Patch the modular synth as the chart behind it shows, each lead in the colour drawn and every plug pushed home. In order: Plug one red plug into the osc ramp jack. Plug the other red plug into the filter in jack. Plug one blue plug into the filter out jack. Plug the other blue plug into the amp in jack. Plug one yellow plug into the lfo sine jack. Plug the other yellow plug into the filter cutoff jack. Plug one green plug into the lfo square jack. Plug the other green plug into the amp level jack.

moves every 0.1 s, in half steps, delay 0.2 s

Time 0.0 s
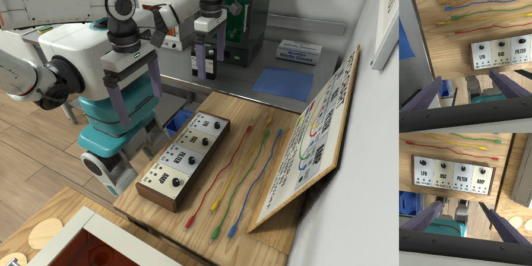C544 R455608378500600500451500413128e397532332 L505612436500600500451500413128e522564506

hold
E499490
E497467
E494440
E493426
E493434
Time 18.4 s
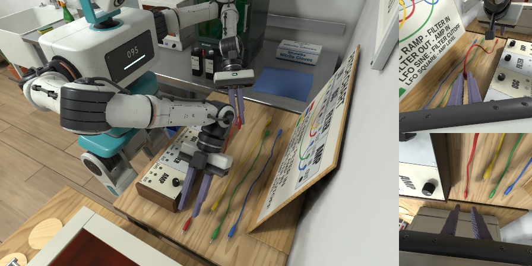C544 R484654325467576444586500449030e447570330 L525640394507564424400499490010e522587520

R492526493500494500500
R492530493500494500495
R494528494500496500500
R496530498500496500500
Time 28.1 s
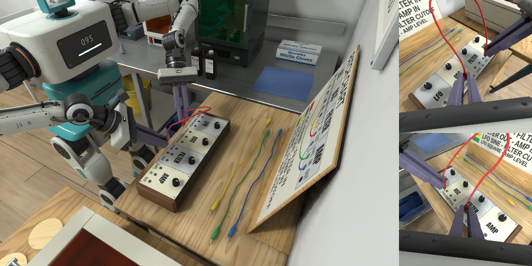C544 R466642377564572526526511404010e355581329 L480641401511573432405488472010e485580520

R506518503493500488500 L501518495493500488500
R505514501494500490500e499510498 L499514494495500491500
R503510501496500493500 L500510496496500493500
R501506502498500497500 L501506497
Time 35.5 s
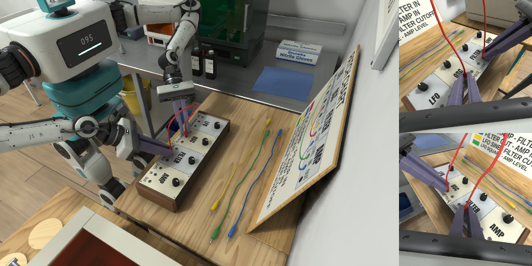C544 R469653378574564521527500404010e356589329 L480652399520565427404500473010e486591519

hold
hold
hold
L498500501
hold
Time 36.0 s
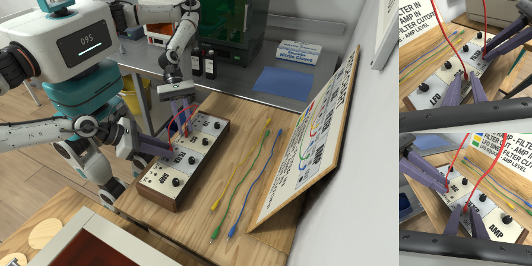C544 R469652378574564521527500404024e356588329 L481652399521565427404500473024e486591519

hold
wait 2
R489490497500500500504 L494490513500500500504
R475478493 L489480529
R466472490 L490470538e493474536
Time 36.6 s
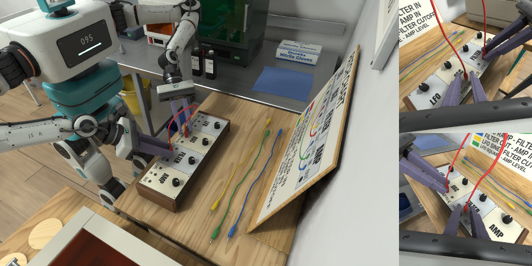C544 R469652378574564521527500404024e356589329 L481652399521565427404500473024e486591519

R464472486499498503500 L495468540504502500500
R471478482493492508500 L505476536513508499500
R480486482488488516500 L513484534521512497500
R486488483486486520500 L516488532526514497500
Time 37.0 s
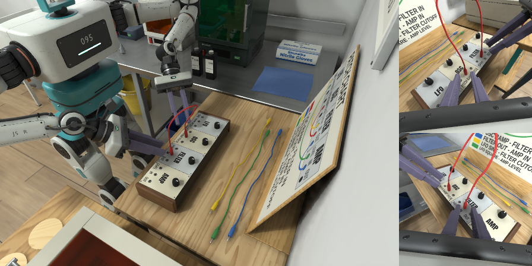C544 R463647376574564521527500404028e347586329 L479647405521565427404501473028e485586526

R486488483486484520500e514468504 L516490532526516497500
R486488483486484520500 L516490532526516497500
R487490482483484519500 L517490534528516496500
R489490481483484519500 L519490533528516496500
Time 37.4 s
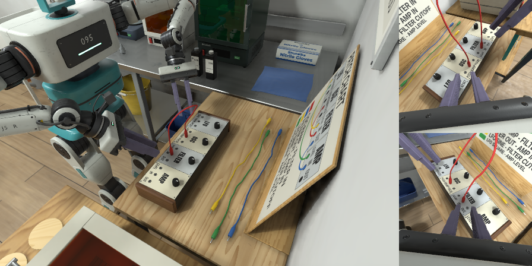C544 R459644372564574521536495407028e348580329 L481643412516575436402506483028e483575528

R488490479486486520500 L519492533526516497500
R490492478486486520500 L521494532526514497500e496478486
R490494478486484520500 L523494531526514497500
R494494478485484518500 L523494528526516497500
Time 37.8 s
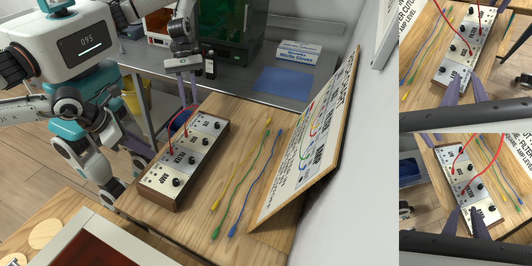C544 R455641368549585518549490413028e352575330 L486641421511587452401511498028e482570527

R497492479485486518500 L525494527528516496500
R499492478484486521500 L526496529528514496500
R500492477484486521500 L528496528526514497500
R503494477485486518500e544474516 L532496528526516497500
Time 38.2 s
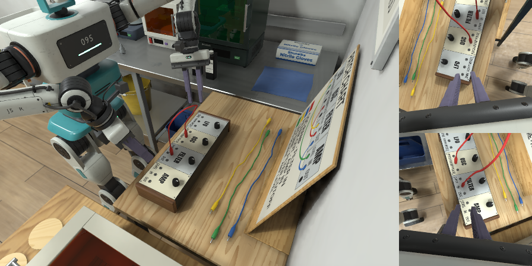C544 R454640363535593513560489421028e359571331 L491640427508595469402513512028e482566523

R505494476485484518500 L536494526525516495500
R508494474485484518500 L539494524525514495500
R510496473485486518500 L544494523527514494500e497486458
R514498473483486519500 L548494519528516496500
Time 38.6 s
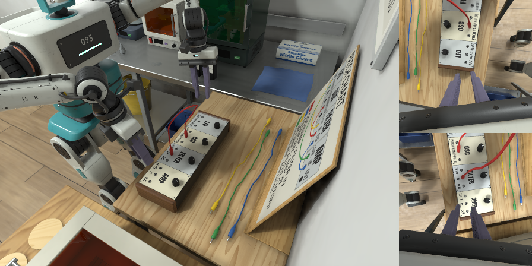C544 R454638358520598506571490430028e369566335 L497638433508599487404511526028e482564516

R518500471483486519500 L550492515526516497500
R522498471485486518500 L550496515525514495500
R525498472485486518500 L551498512525514495500
R526500473485486518500 L550498510523514496500
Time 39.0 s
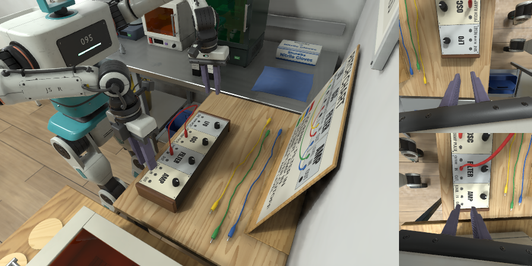C544 R458637352505600495579493440028e381564340 L507637438510599506408507539028e481563506

R528500477487486514500 L549498509520512495500
R524500482490490510500 L539498507516510495500
R518498487492494507500 L528498505511506496500
R508500493496496505500 L515500503505504497500
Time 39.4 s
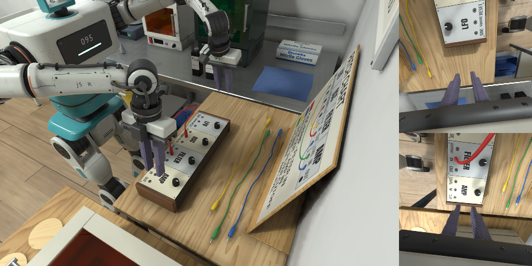C544 R463637346493599486586498449028e393564347 L518636440514597521413501549028e480564495

R502500499 L505500501502502499500
R500500500
hold
hold
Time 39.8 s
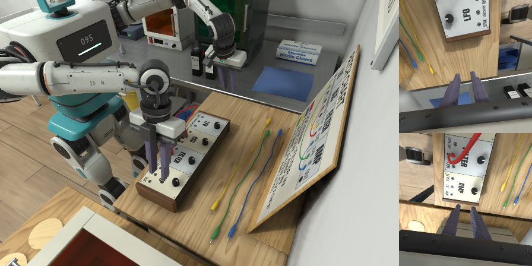C544 R466637345490598482588500452028e398565350 L522636441516595526415500552028e480566492

hold
B504500500
B514500500
B527500500
B541500500
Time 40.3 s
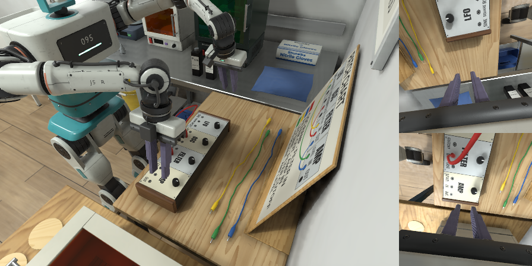C544 R466637344490598482588500452028e398565350 L522636441516595526415500552028e480565491

B551500501
B558500501
B560500500
B559500500
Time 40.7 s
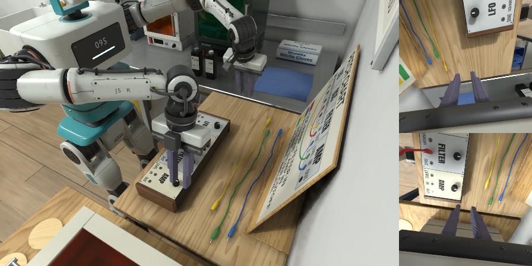C544 R480637337490598482588500452028e412565342 L537636433516595526415500552028e494565484

B553500500
L498500501 B545500501
B534500501
B520500500
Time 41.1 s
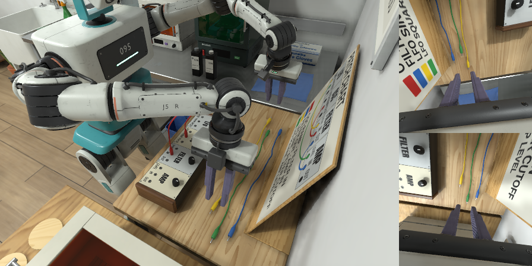C544 R505637323490598482588500452028e435565330 L561636419516595526415500552028e517565471

hold
hold
hold
hold
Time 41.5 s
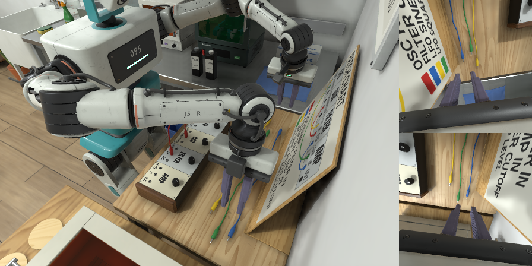C544 R511637319490598482588500452028e444565325 L568636416516595526414500552028e525566466

hold
hold
hold
L498508501503502498491
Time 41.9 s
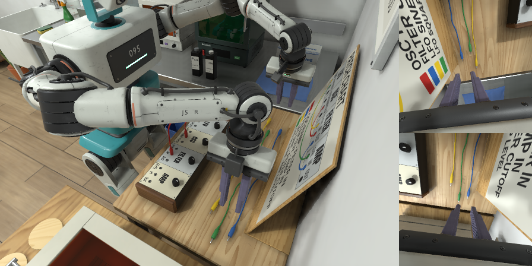C544 R511637319490598482588500452028e443565325 L567636416516595526414500552028e525566467

L497516499508504493500
L496522498511506491500
L498526497515508489500
L498530497516508488500
